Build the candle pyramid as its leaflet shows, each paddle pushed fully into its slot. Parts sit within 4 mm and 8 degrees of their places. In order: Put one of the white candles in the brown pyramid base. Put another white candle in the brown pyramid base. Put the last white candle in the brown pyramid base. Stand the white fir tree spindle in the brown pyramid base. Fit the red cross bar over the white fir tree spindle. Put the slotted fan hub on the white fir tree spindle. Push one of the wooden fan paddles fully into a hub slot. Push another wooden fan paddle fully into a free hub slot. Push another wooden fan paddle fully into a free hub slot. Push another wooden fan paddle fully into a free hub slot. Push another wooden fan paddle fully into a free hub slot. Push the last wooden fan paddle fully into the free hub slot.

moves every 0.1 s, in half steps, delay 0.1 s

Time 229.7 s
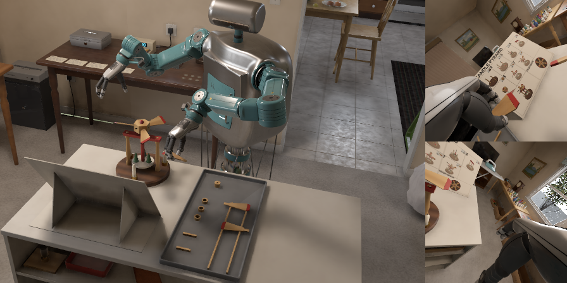C532 R404732714500600500417500444096t515488623i521606624m504606625e440727784 L477735605488597481561522576026t515474624i521432626m504433625e558679589

L446464588495518507500
L446466588496520506500e422482531
L447468590496520506500e425476534
L448470592496520509500
L447474594496520509500
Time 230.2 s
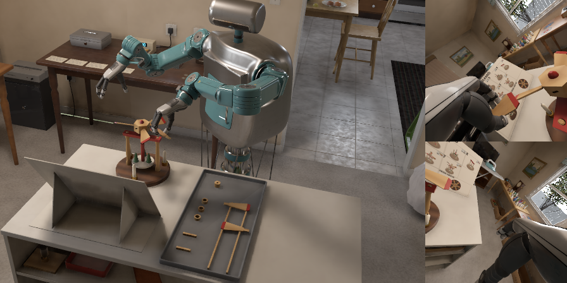C532 R404733714500600500417500444096t515488623i521606624m504606625e440728784 L463725628478596480571530564026t515474624i521432625m504433625e537674596

L448480596496520509500e426492549
L448484596496520509500e429490554
L450490595497522511500e436496555
L451496597495524512500e442504553
L453506596496526513500e445510555
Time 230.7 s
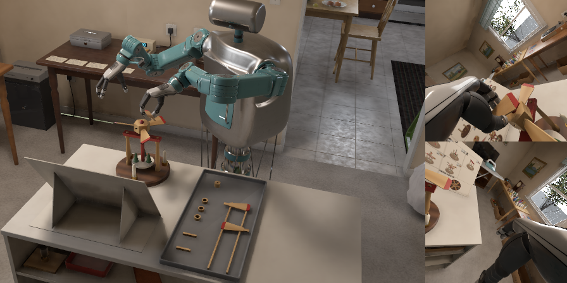C532 R404733714500600500417500444096t515488623i521606624m504606625e441728784 L449721653467592481579538548026t515474624i521432625m504433625e519671609

L454518594496526513500e450516552
L461538581497528515500e461528542
L469552563497528515500
L483558533496522513500
L494552510498516510500
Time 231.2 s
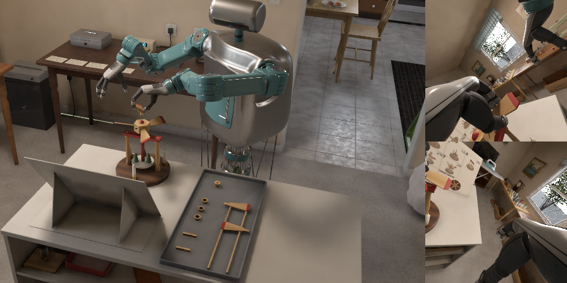C532 R404733715500600500417500444096t515488623i521606624m504606625e441727784 L438729674452587486582550527026t515474624i521432625m504433625e507677621

L499534498498510505500
L501514497
L500502500t501492498m500500501
hold
hold
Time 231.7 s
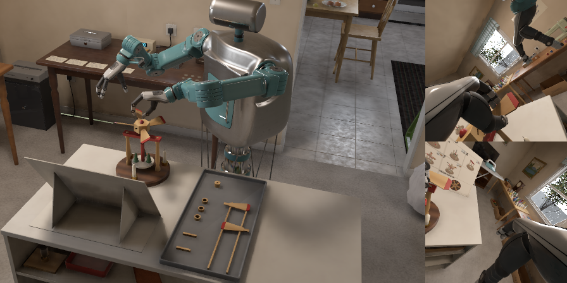C532 R404733714500600500417500444096t515488623i521606624m504606625e441727784 L437735675448585488582553521027t515474624i521432625m504433626e506682621

hold
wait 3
L502502495498494501500
L503504489496488502500
L503504487496490502500
L503502487
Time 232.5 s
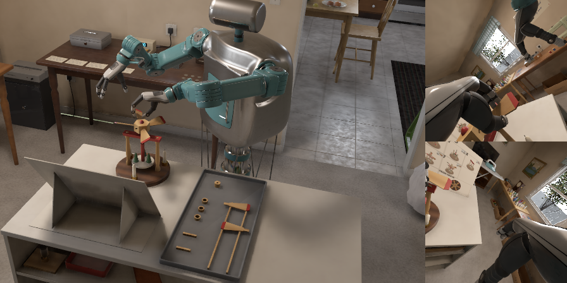C532 R404733714500600500417500444096t515488623i521606624m504606625e441727784 L437735673448584485581554524027t515474624i521432625m504433626e506683622

L503500487e504492494
L503500489
L502500490
L503500492m500502499
hold
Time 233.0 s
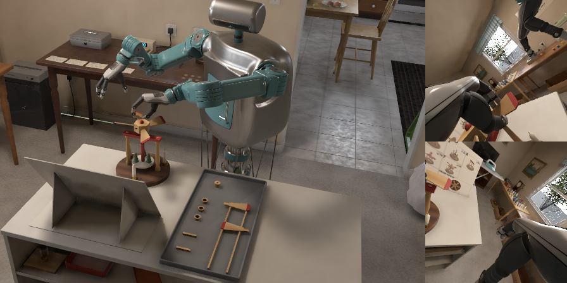C532 R404733714500600500417500444096t515488623i521606624m504606625e440728784 L438735670448584483580554525027t515474624i521432625m504433626e507682620

hold
L500500500
hold
hold
L503500492
